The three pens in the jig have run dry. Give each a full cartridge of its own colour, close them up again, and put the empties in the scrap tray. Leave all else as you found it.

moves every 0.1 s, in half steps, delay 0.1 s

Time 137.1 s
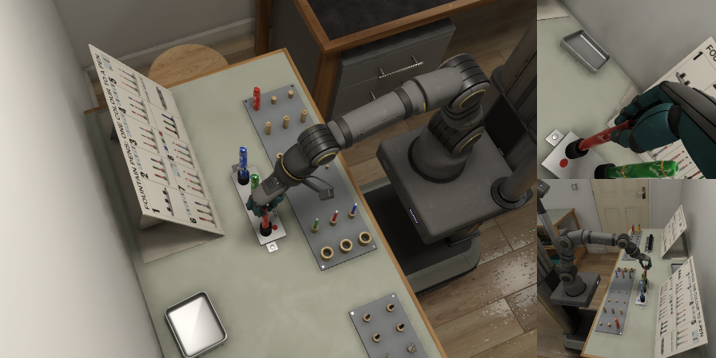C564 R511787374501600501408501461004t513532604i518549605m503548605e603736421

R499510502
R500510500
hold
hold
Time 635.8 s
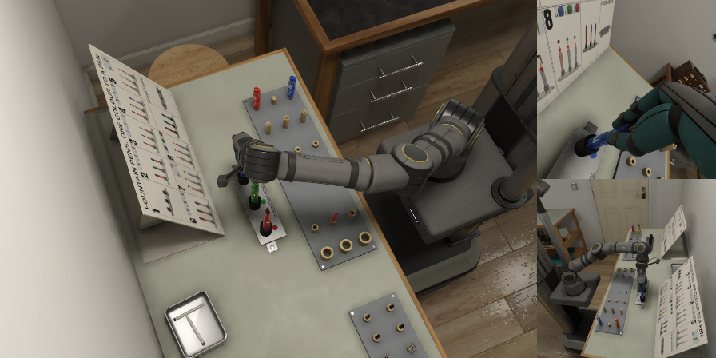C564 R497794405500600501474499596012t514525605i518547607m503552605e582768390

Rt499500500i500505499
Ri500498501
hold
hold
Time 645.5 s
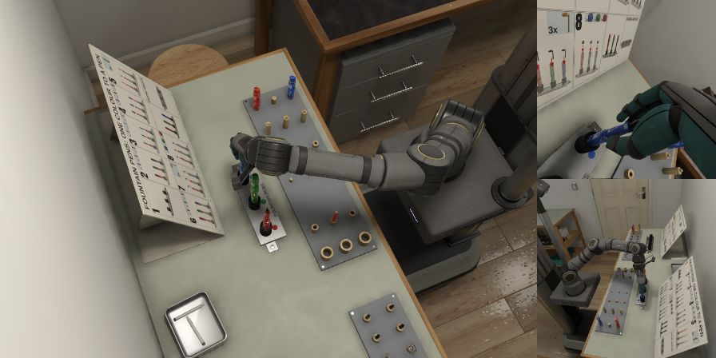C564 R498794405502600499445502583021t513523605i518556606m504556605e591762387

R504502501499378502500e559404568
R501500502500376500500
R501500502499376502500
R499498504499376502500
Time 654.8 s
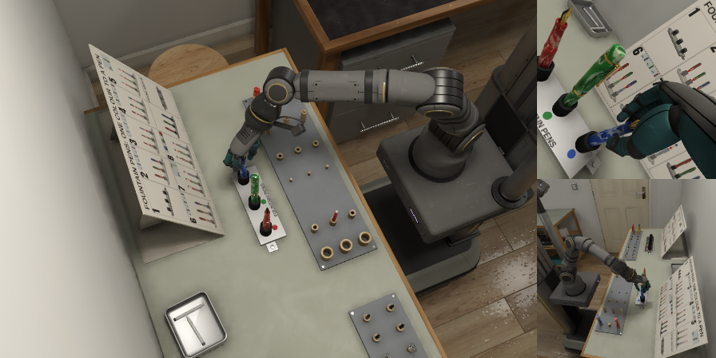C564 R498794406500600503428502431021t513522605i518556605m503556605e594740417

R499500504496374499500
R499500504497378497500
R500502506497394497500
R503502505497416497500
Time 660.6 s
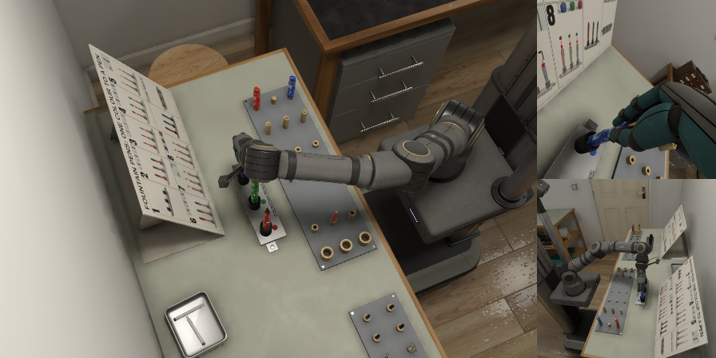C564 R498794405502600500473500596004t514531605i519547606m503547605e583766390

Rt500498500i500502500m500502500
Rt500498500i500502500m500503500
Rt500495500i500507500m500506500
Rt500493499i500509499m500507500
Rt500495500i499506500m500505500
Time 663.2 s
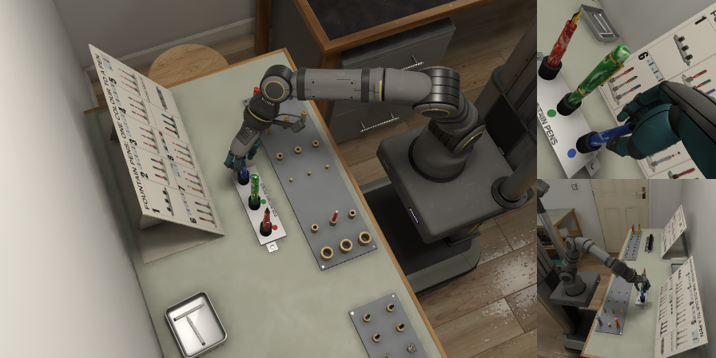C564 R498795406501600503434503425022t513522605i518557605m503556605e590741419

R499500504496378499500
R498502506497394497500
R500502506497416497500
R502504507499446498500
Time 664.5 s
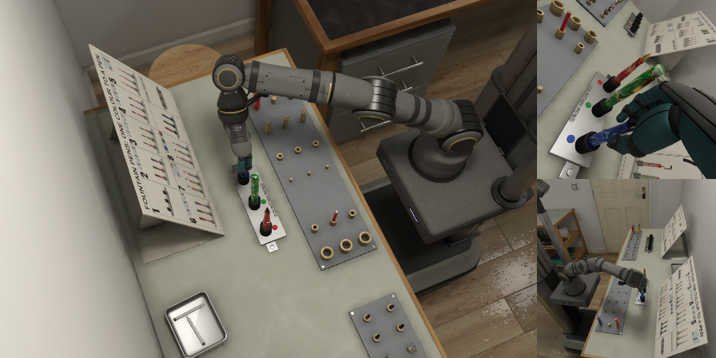C564 R498795406499600501517501401016t513526605i518554605m503554605e567763428

Rt500506500i500495500m500495500
Rt500501499i500495500m500495500
Ri500499500m500495500
Rt500502499i500498499m500498500
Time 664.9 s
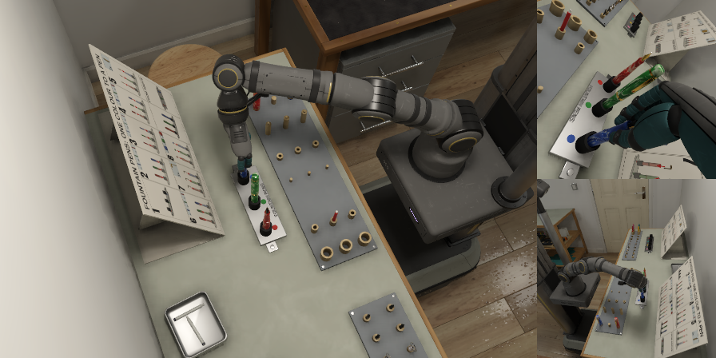C564 R498795407499600501516501401007t513529605i518550606m503548606e567763428

Rt501510498i500495498m501499499
Rt501515496i499492497m501498498
hold
Rt501512496m500497498
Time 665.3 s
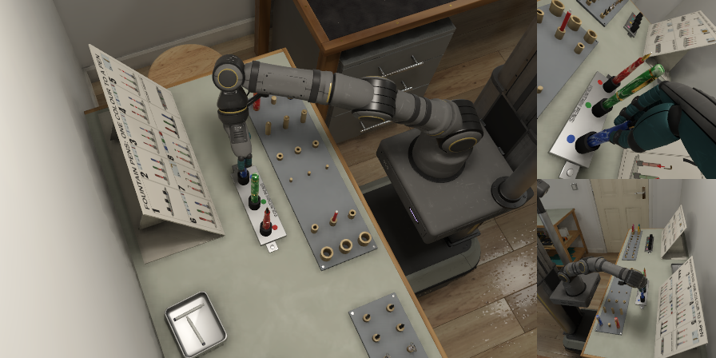C564 R498795407499600501516501401005t513531605i518549605m504547605e567763428

hold
R498498499500502500500t501512496
R499498498500514500500
R499498498500532500500t501513496
R499500498500556500500t501514495i500491497m500496498
R501500498500578500500t501516494i500490496e576416465
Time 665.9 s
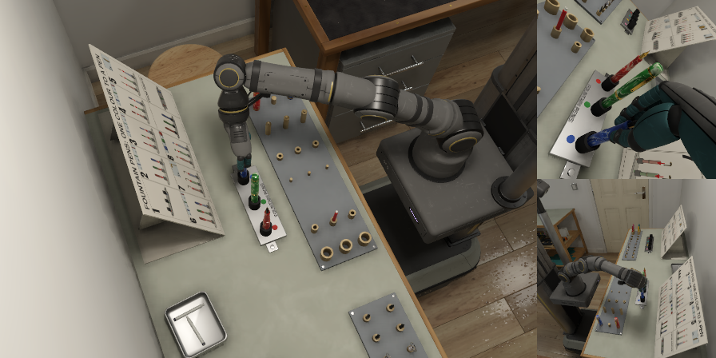C564 R498795407500600501511501401005t513531605i517549605m503547605e568760427

R501500498499592502500
R501500498499600502500i499491497
R501500498499602502500t502516494
R501500498500602500500
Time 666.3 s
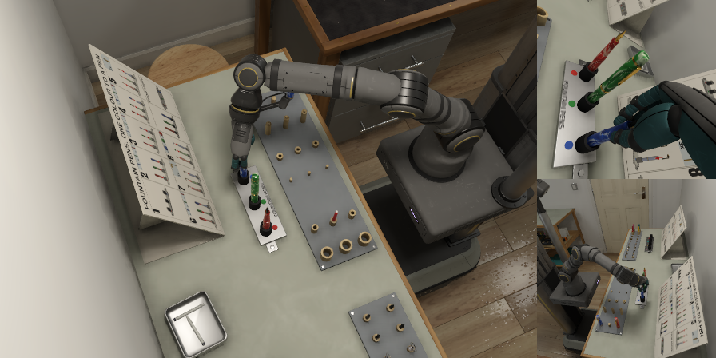C564 R498795406500600502467502406004t512531605i519548605m503546604e581747422

R500500500500602500500
R500500500500602500500
R498498499499602502500e564478467
R498500499499604502500
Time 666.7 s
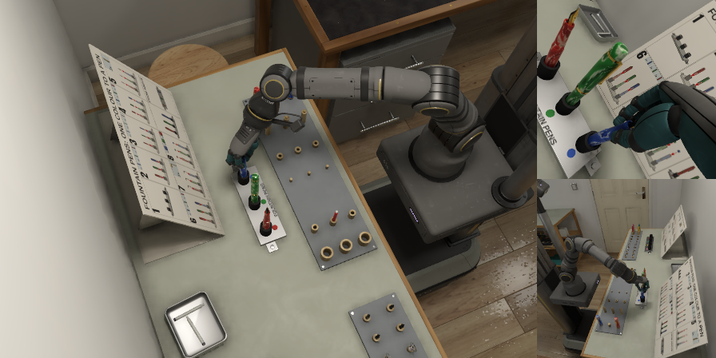C564 R498795406501600502422502437003t512531605i519548605m503547604e593740418

R498500499501604502500
R498500499502602501500
R498498499502602501500t504515495
R498496499501602502500
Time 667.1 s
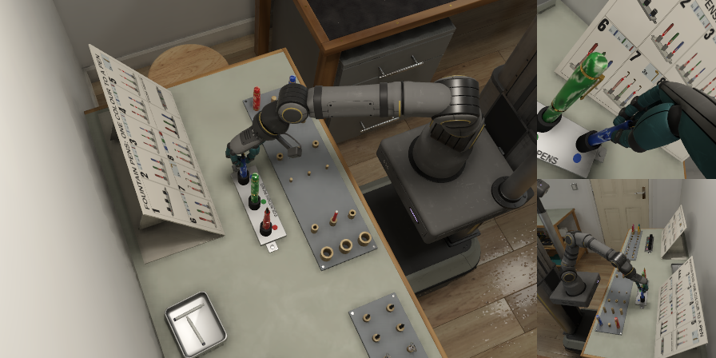C564 R499795406502600501401502487003t512532604i519548605m503547605e601739411

R498498499501604502500
R498498501501604502500e480580402
R498500501501604502500i498490496
R498500501504602501500
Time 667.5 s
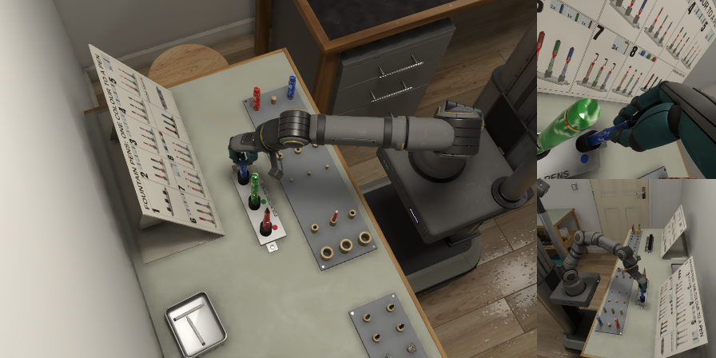C564 R498795406502600500409502541003t512532605i519548606m503547604e601747396

R498500501504602501500
R499500502502600501500
R499500504502586501500
R499502504500570500500
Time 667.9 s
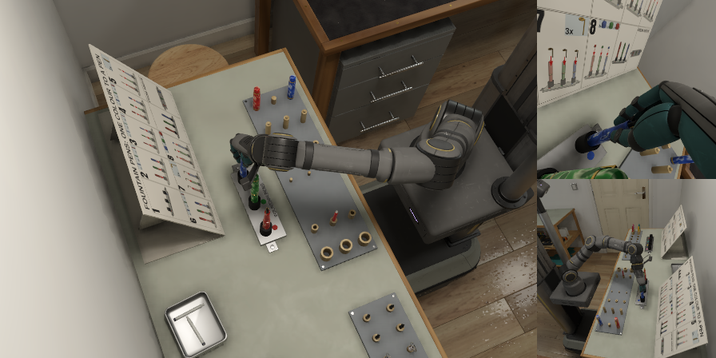C564 R498795405502600500444501583003t512531605i518548606m503547605e592760388

R501502504500544500500
hold
hold
hold
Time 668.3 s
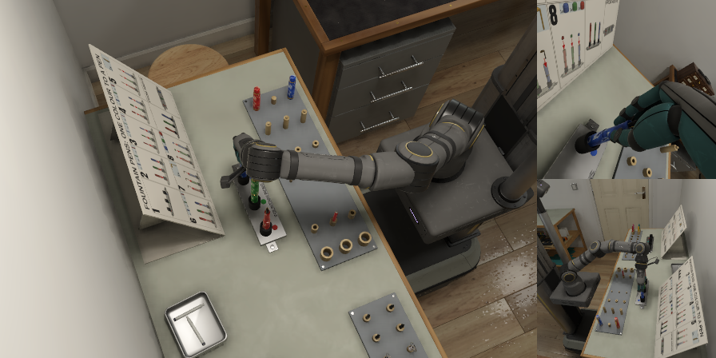C564 R498795405501600500472500596003t513531605i518548606m503546604e584766390

hold
Rt502512496i499492497m500498500
Rt501504499i500497499m500499500
Rt500499500i500501500m500501500
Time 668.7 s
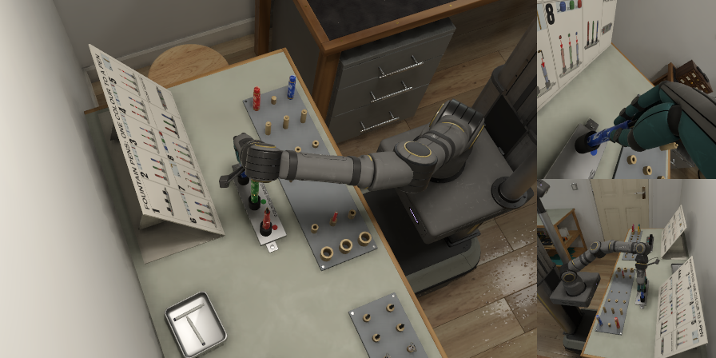C564 R498795405501600500473500596003t513531605i518548606m503546604e584766390

R499500502t500499500i500501500m500502500
R499500502t500499500i500502500m500503500
Rt500498500i500502500m500503500
Rt500494500i500505500m500506500
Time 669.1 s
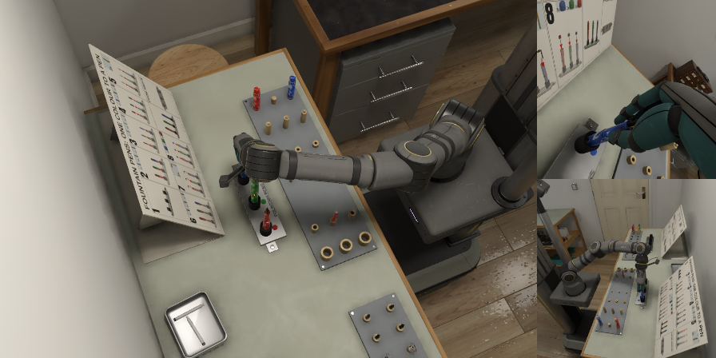C564 R498795405501600500473501596008t513529605i518550606m503548605e584766390

Rt500492499i499507500m500507501
Rt500495499i499504499
hold
hold
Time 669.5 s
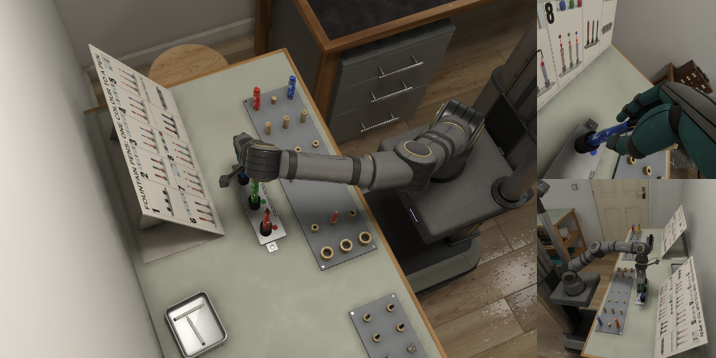C564 R498795405501600500473501596021t513522605i518556605m503555605e584766390

Rm501501500
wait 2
R499500502500498500500i500500501
R500500500500482500500
R500498500500460500500
R502498501500430500500e567458481
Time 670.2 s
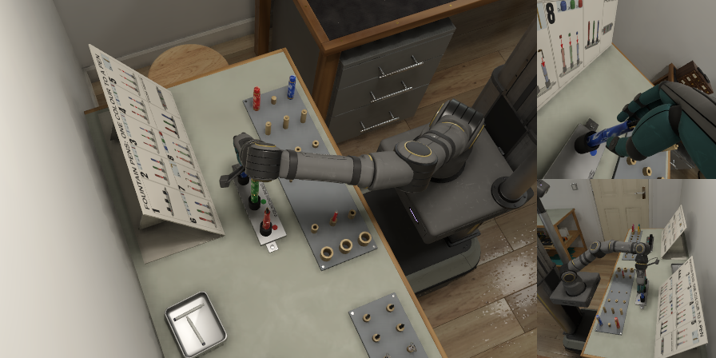C564 R498795406501600500471501596022t513522604i517556606m504556605e584766390

R502498501500404500500
R501498502500388500500
R501498502500380500500
R501500502500378500500
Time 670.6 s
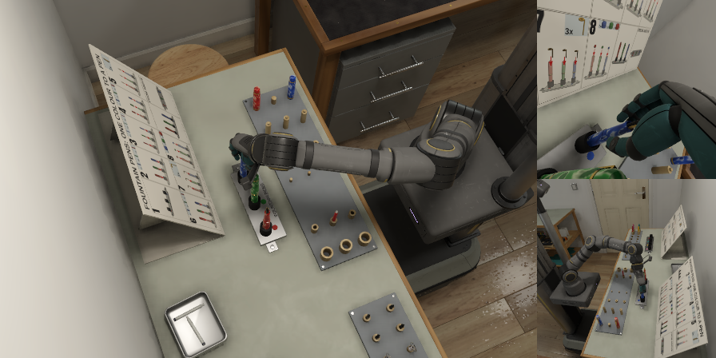C564 R498795405502600500432501574022t513522604i517556606m504556605e595757388

R499502502500376500500
R499502502500376500500
R500498500499376502500
R500494500499376502500e475466601
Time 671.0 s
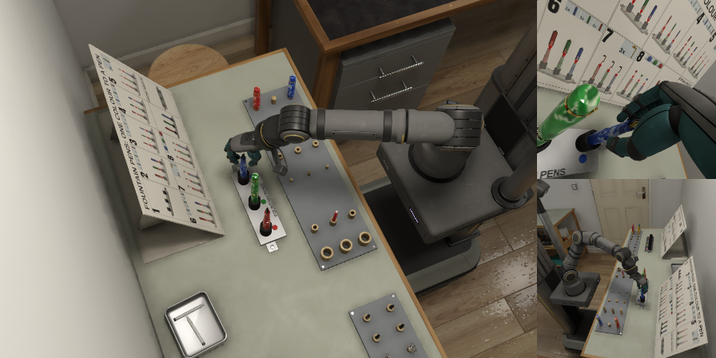C564 R498795406503600501401503516022t513522604i517556606m504556605e601742403

R500492500497376503500
R498492499497376503500
R498496501496376501500
R498496501496374501500
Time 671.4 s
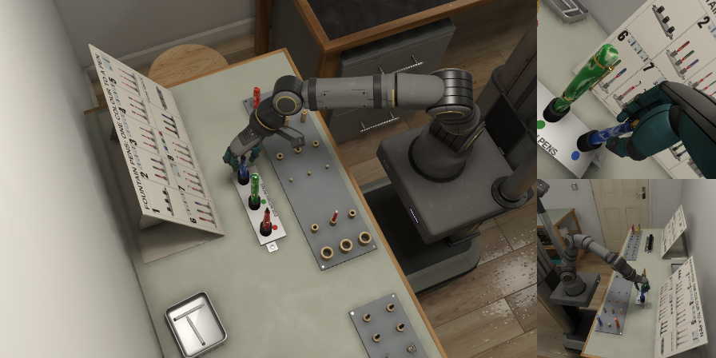C564 R499795406502600503413503451022t513522604i517556606m504556605e597739417

R497498503496374499500
R498500506496374499500
R498502506496378499500
R500502506497394497500
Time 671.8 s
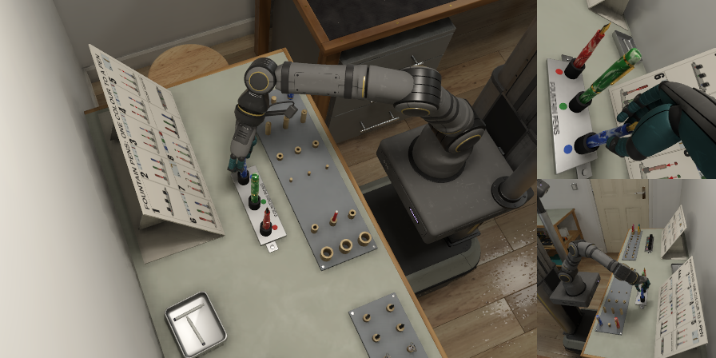C564 R498794406499600503462502407022t513522604i517556606m504556605e582746422

R500502506497414497500
R502502507499446498500
R503504505499470498500
R501502502
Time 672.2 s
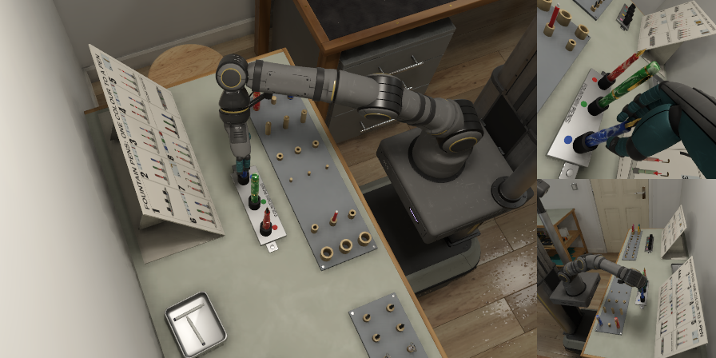C564 R497794406499600501512501401022t513522604i517556606m504556605e568760427

hold
hold
hold
hold
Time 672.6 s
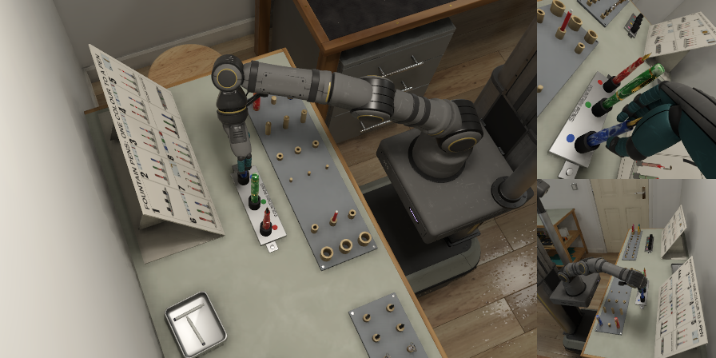C564 R497795407499600501517501402022t513522604i517556606m504556605e566763428

Rt500502501i500496500m500497500
Rt500505501i500493500m500495500
Rt500505500i500493500m500494500
Rt500507500i500493500m500494500
Rt499507499i500497499m500494499
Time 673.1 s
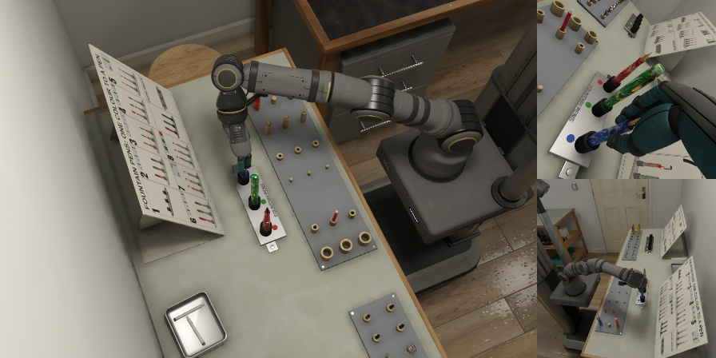C564 R497795407500600501517501402013t513525605i517551606m504552606e566764428

Rm500494500
Rt500501499i500499499m500495500
Rt500504499i500495499m500500499
Rt501509497i500492498m500499498
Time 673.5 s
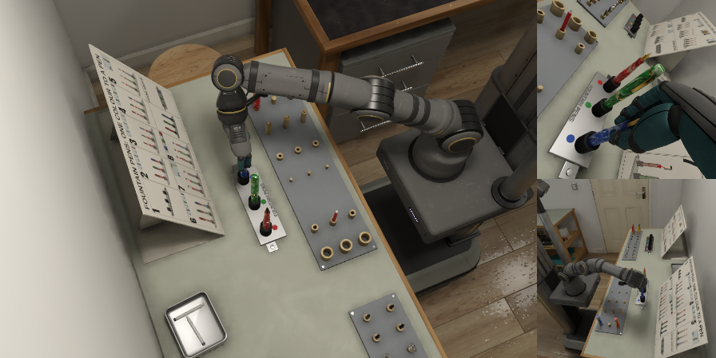C564 R497795406500600501517501402007t513529605i518550606m504546606e566764428

Rt501512496i500491497
Rm500498499
Rt501510497
Ri499491497
R500498500500504500500
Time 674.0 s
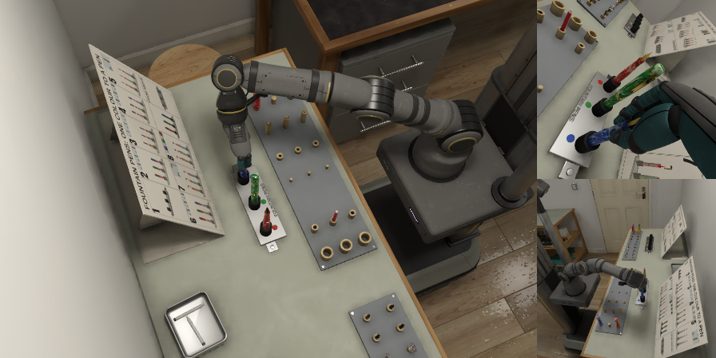C564 R497795407500600501517501401005t513530604i519549606m504546605e566764428

R500498500500516500500
R502498499500534500500e539448474
R502498499500558500500
R502498499500578500500
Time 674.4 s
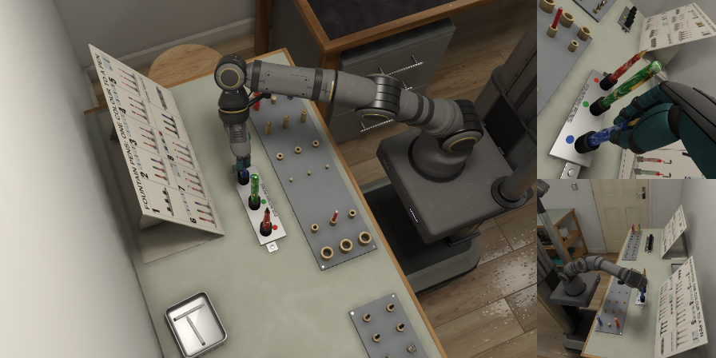C564 R497795406500600501507501400005t512530604i519548606m504546605e568760427

R502498501501592502500
R502498501502598501500t503513496m500498499
R502498501502600501500t503515495i498491497m500497499
R502498501500602500500
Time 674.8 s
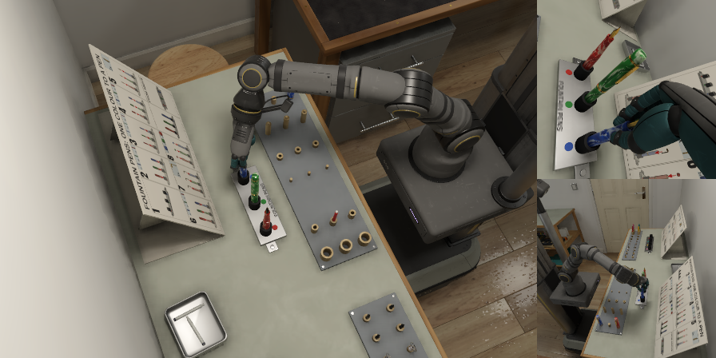C564 R498795406500600502460502408004t512530605i519547606m504546605e581747422

R502498501499602502500i499490496
R500498500499602502500m500496498
R500500500501600502500e564476469
R498500499502600501500
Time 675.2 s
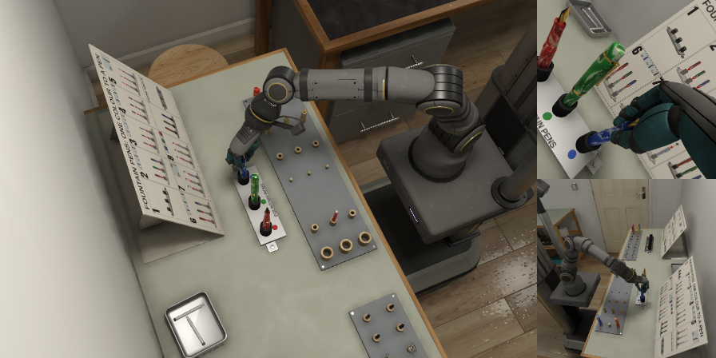C564 R498795406501600501418502443004t512531604i519548606m503547605e594740419

R498500499502602501500
R498498499502602501500
R499498498501602502500
R499496498501602502500e509550396
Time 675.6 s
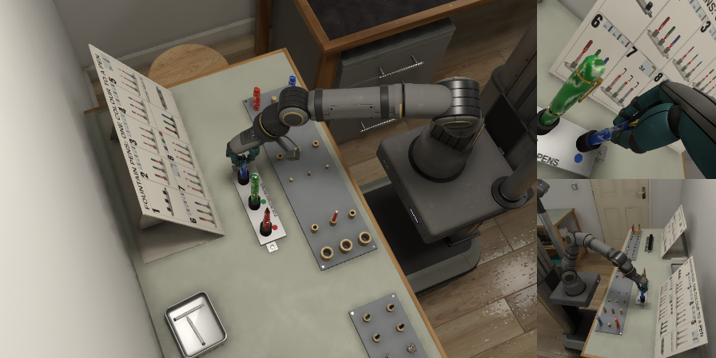C564 R499795406503600501400503495003t512531604i519548606m503546605e601739411

R499496498501602502500
R498496499503602503500t505513495
R498496499504602501500
R500496500504602501500t504509497i498492497m501498499
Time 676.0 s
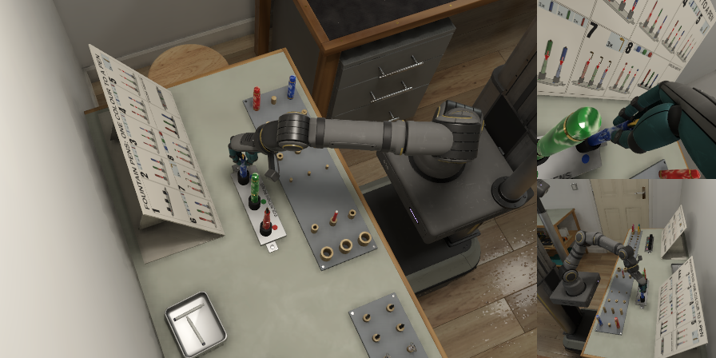C564 R498795406502600500412502548003t512531604i519548606m503546605e601747396

R498496499502602501500t504510497i498491497
R498498499502600501500t503512496i498490496
R500498500502586501500t503513495m500496498
R500498500502568501500i499489495
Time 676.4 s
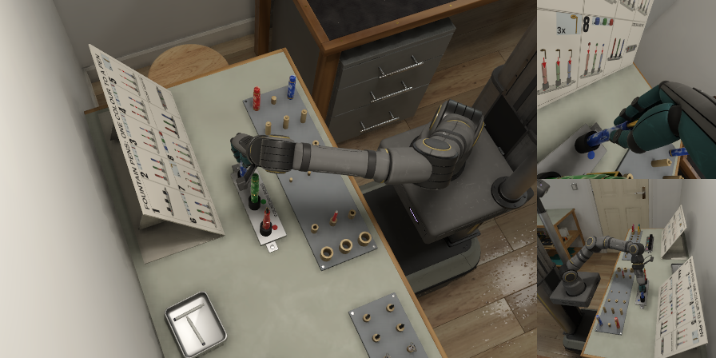C564 R498795405502600500450501587004t513531604i517548606m504547605e592759388

R500498500500544500500
hold
hold
hold
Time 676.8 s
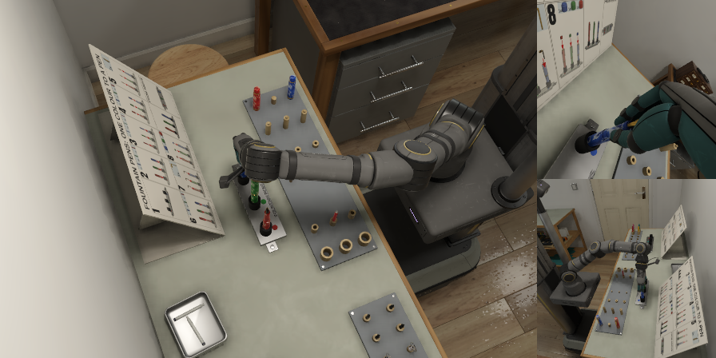C564 R498795405501600500473500596004t513531604i517549605m503547605e584765390

hold
hold
R500498500
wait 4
Rt501512496
hold
hold
Rt501509497i500492497m501497498
Rt501503499i500498499m500499499
Rt500499500i500501500m500501500
R499500502t500498500i499501500m500501500
R499500502t500498500i499501500m500502500
Rt500497500i500502500m500502500
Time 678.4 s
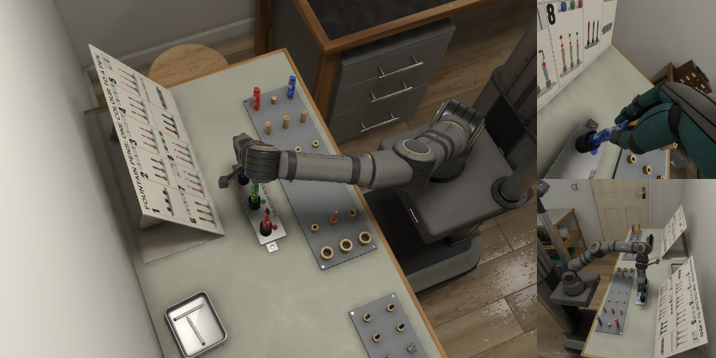C564 R498795405501600500473501596008t513529604i517551606m503548605e583766391

Rt500494500i500506499m500507500
Ri500506499m500509500
Ri500504500m500506500
Rt500498500i500501500m500502500
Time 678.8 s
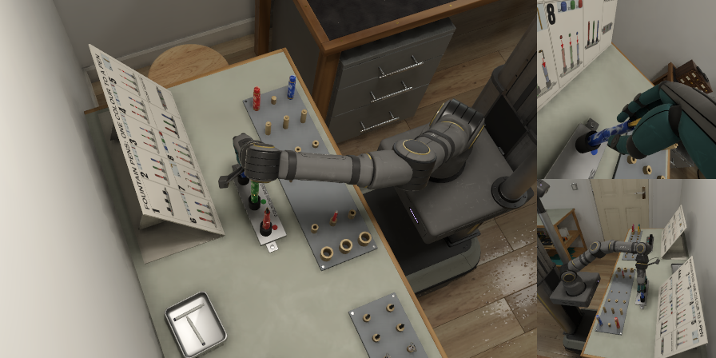C564 R498795405501600500473501596020t512524604i517556605m503556605e583766391

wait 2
R499498502500496500500
R499498502500480500500
R499498502500458500500
R501498502500426500500
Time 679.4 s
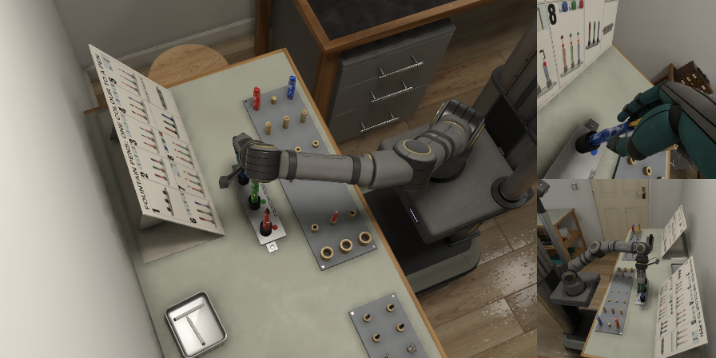C564 R498795405502600500470501596021t512523604i517557605m503557605e584765390

R501498502500402500500
R503500503500386500500
R502500501500380500500
R502502501500378500500
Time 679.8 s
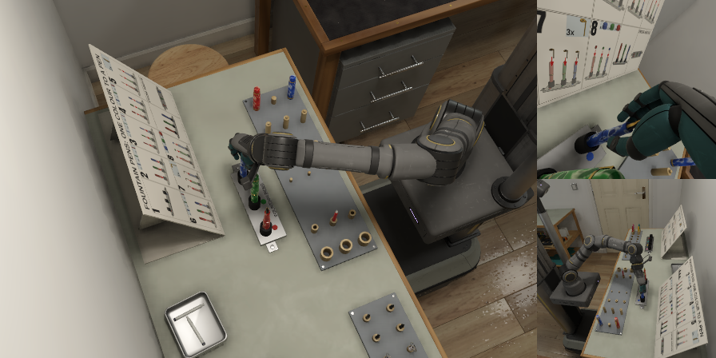C564 R498794406502600500431501573021t512523604i517557605m503557605e595755390

R502502501500376500500
R501500502500376500500e510430618
R501498502499376502500
R499494502497376503500
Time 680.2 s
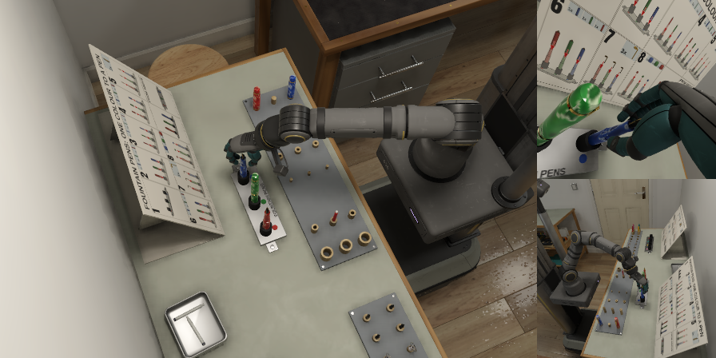C564 R499795406503600501401503514021t512523604i517557605m503557605e601741405

R499492502497376503500
R498492501497376503500
R495492503498376501500
R495496503496374501500
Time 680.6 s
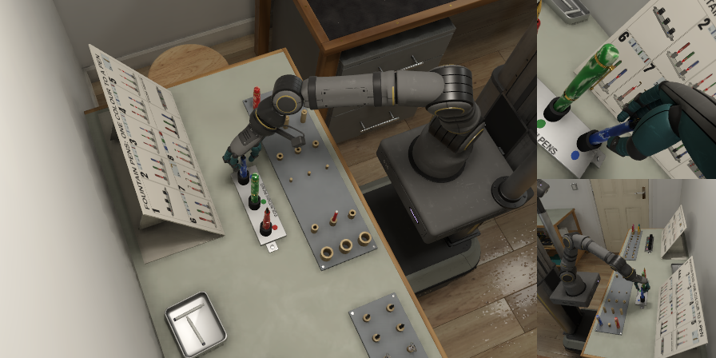C564 R499795406501600503413503450021t512523604i517557605m503557605e597738418

R495498503496374499500
R497500503496374499500e387582526
R499502504497378497500
R501502504497396497500
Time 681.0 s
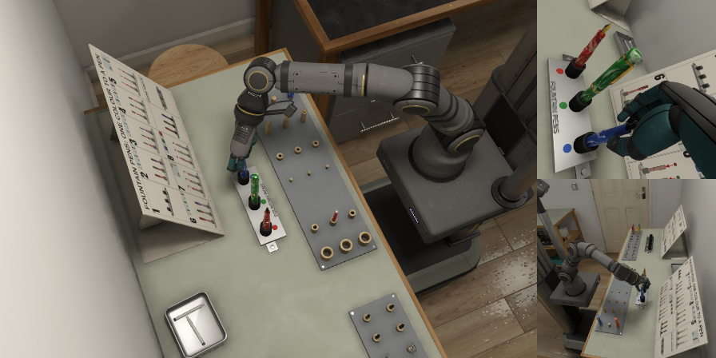C564 R498794406499600503464502407021t512523604i517557605m503557605e582746423

R503504505497418497500
R504504507497448497500
hold
hold
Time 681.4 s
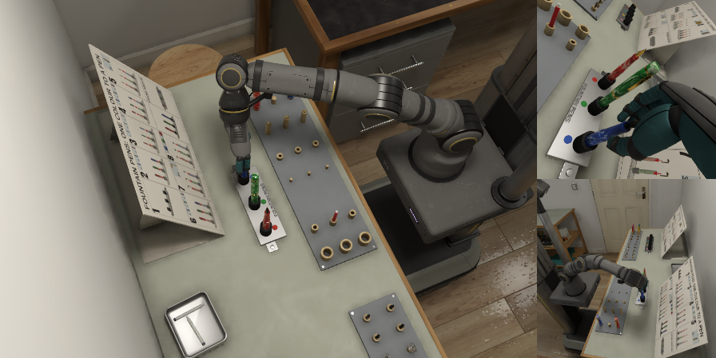C564 R497794406499600501512501401021t512523604i517557605m503557605e568760427

hold
R500500500
hold
hold
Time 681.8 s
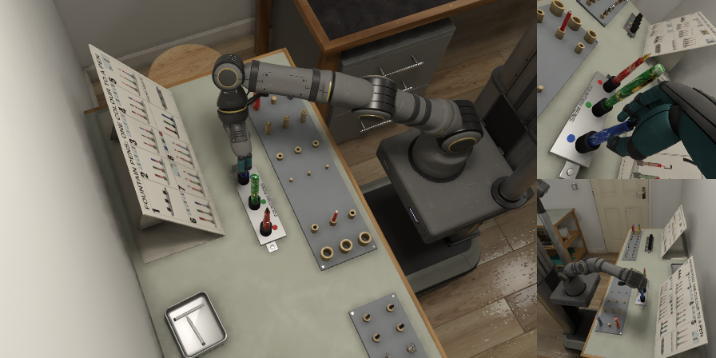C564 R498795407499600501517501401021t512523604i517557605m503557605e567763428

hold
Rt500503500i500498500m500497500
Rt500505500i500496500m500496500
Rm500496500
Rt500504500i500496500m500496500
